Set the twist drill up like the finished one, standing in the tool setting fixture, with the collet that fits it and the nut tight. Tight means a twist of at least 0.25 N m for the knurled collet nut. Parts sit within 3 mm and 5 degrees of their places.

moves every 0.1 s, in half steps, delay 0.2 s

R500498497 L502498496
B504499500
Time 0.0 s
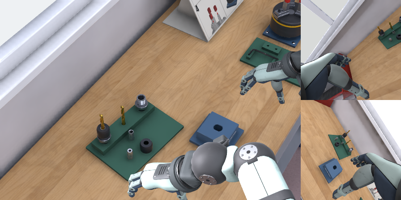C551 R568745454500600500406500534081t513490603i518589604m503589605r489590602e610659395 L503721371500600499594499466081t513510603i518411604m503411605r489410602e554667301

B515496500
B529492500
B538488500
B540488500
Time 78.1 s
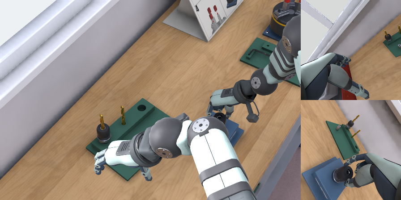C551 R545784466499600500406499533013t500520605i527556605m505537558r492535552e577675434 L485721384501600499594499466081t513510603i518411604m503411605r489410602e536667313

Rt511507499i492493498
Rt512508498i492492497
Rt511509498i493491497
Rt510510498i494491498
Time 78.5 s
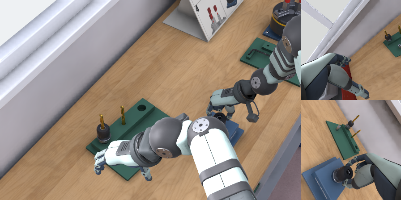C551 R545784466499600500406499533019t506517605i520559606m505537558r492535552e577675434 L485721384501600499594499466081t513510603i518411604m503411605r489410602e536667313

hold
Rt503499500i497502500
Rt502496500i499505500
Rt500496500
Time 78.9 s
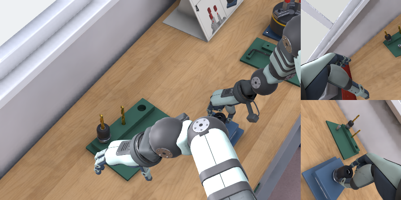C551 R545784466499600500406499533021t515515605i512560605m506537558r492535552e577675434 L485721384500600499594499466081t513510603i518411604m503411605r489410602e536667313

Rt495498500i506503500
Rt487501500i512499500
Rt484504500i516496500
Rt487507500i513494500
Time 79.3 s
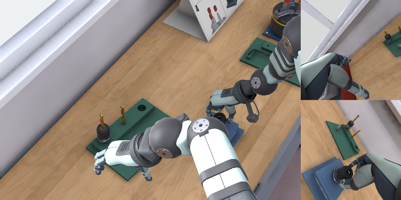C551 R545783466499600500406499533027t512511605i515564606m505537558r492535552e577675434 L485721384501600499594499466081t513510603i518411604m503411605r489410602e536667313

Rt494508500i505492500
Rt502511500i498490499
Rt507512499i494488498
Rt508508500i494491498
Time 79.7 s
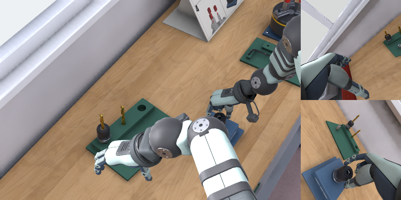C551 R545783466499600500406499533016t498518605i529557606m505537558r492535552e577675434 L485721384501600499594499466081t513510603i518411604m503411605r489410602e536667313

Rt508507500
R502498496t509506499i494492497
Rt510506499i493492497
Rt511506498i492493497
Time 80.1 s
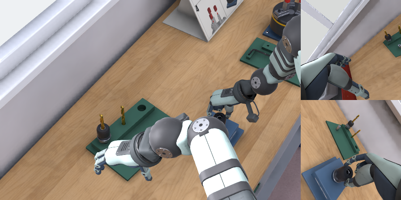C551 R545784466499600500406499533014t500520605i527556606m505537558r492535552e577675434 L485721384501600499594499466081t513510603i518411604m503411605r489410602e536667313

Rt512507499i492492498
Rt512508499i493492498
Rt511509499i494491498
Rt509510498i495490498
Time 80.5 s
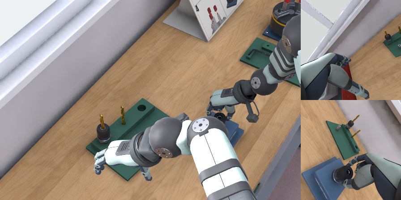C551 R545784466499600500406499533019t507517605i519559606m505537558r492535552e577675434 L485721384501600499594499466081t513510603i518411604m503411605r489410602e536667313

Rt505499500i496500500
Rt504496500i498503500
Rt502496500i499504500
Rt498497500i503503500
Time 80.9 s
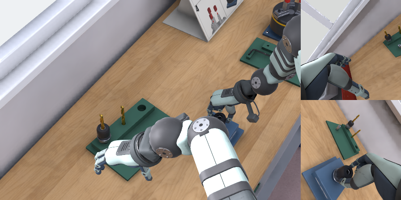C551 R545784466499600500406499533022t514515605i512561606m506537558r492535552e577675434 L485721384500600499594499466081t513510603i518411604m503411605r489410602e536667313

Rt491499500i510501500
Rt484503500i515497500
Rt484506499i515494499
Rt491508499i508493499
